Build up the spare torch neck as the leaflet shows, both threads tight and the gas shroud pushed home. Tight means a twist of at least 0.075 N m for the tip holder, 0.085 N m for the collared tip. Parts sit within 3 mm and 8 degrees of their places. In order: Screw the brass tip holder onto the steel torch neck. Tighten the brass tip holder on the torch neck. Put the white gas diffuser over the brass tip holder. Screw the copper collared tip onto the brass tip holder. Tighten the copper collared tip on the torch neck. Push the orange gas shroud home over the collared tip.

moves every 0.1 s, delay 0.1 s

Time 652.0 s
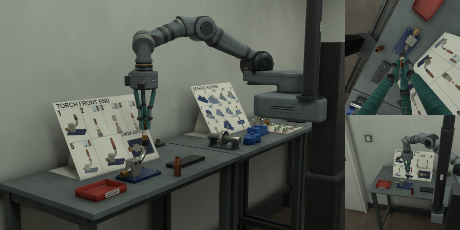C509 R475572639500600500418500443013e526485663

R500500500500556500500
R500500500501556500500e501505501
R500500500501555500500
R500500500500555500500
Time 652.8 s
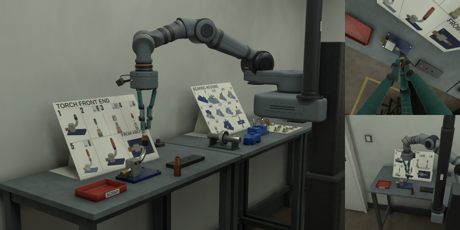C509 R475572639500600500449500586013e526487664

hold
hold
R500500500500500500510
R500500500500500500509
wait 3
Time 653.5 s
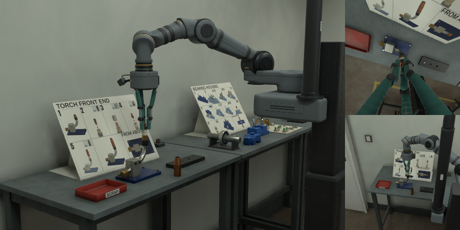C509 R475572639500600500458500591013e526487664

hold
hold
hold
R500500500500496500500
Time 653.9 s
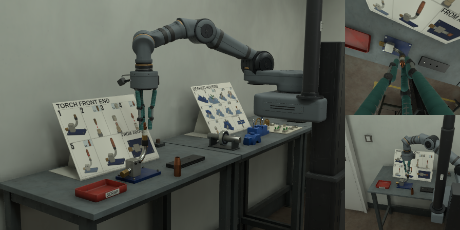C509 R475572639500600500458500591022e526487664

R500500500500477500500
R500500500500456500500
R500500500500446500500
R500499500500445500500e501499500
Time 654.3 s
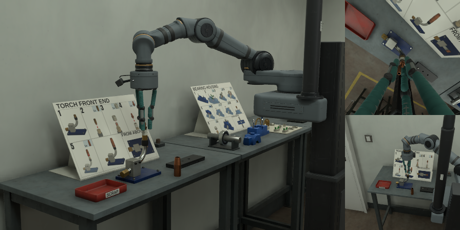C509 R475572639500600500423500564022e526486664

R500500500500445500500
R500500500500444500500
R500500500500445500500
R500500500500445500500
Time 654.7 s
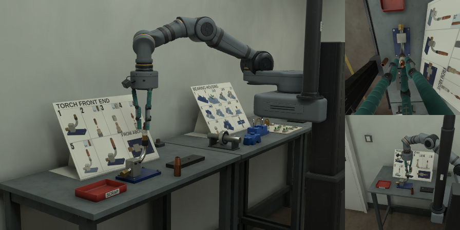C509 R475572639500600500401500485022e526485664

R500500500500445499500
R500499500500445499500
R500500500500445500500
R500500500500445500500
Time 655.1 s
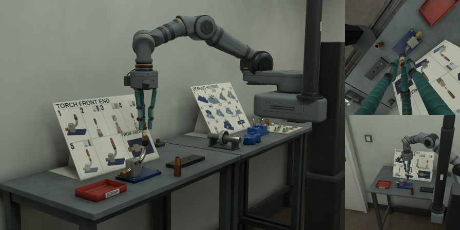C509 R475572638500600500445500417022e526484663

R500500500500445500500e501502501
R500500500500445500500
R500500501500445499500
R500500500500445499500
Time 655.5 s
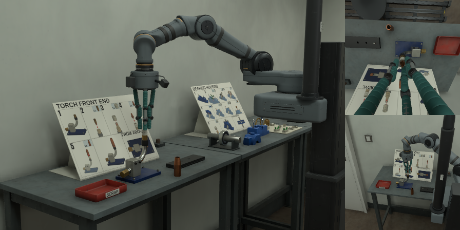C509 R475572639499600500524500403022e527484663

R500500499500444500500
R500500500500444500500
R500499501500445500500
R500500500500445500500
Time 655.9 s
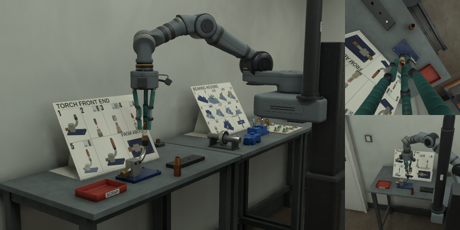C509 R475572639500600500589500454022e526483663

R500500500500445499500
R500500500500448499500
R500500499500468500500
R500500500500489500500
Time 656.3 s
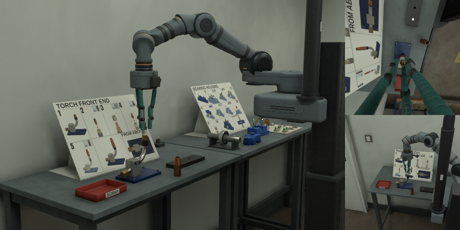C509 R474572639500600499596500529022e526482663

hold
R500500500500500500478
hold
hold
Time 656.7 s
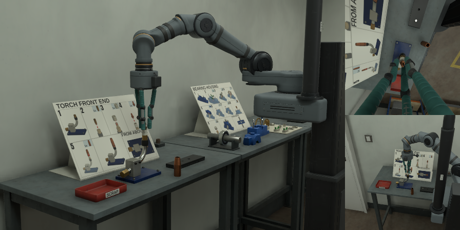C509 R474572638500600499594500533018e526482663

hold
R500500500
hold
R500500500500504500500
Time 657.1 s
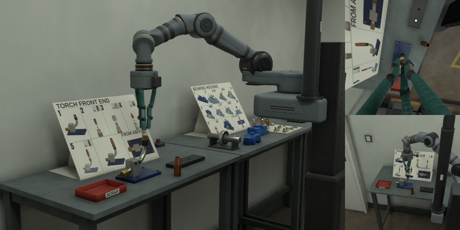C509 R475572639500600499595500533013e526482663

R500500500501523500500
R500500500501544500500e501504501
R500500500500554500500
R500500500500555501500
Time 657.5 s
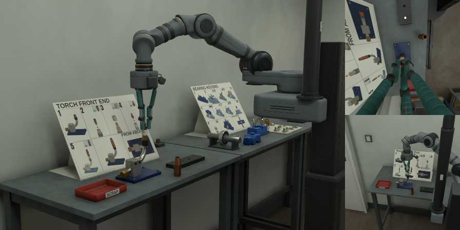C509 R475572639500600500599500489013e526483663

R500500500500555501500
R500500500500554500500
R500500500500554500500
R500500500500555500500
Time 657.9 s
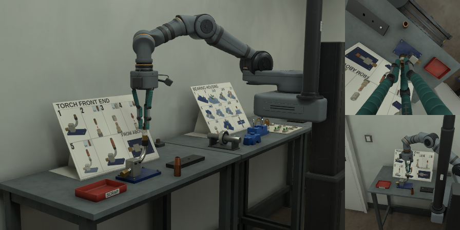C509 R475572639500600500559500419013e526483663

R500500500500555501500
R500500500500555500500e501504502
R500500500500555500500
R500500500500555500500
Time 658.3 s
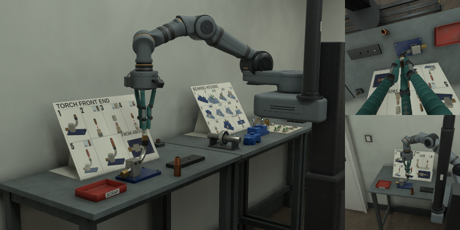C509 R475572639500600500479500402013e526484663

R500500500500554500500
R500500500501554500500
R500500500501555500500
R500500500500555500500
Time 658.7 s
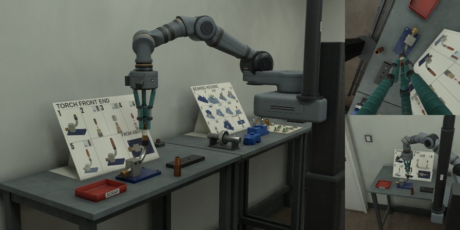C509 R475572639500600500414500448013e526485663

R500500500500555500500e500506502
R500500500501554500500
R500500500500549500500
R500500500500542500500
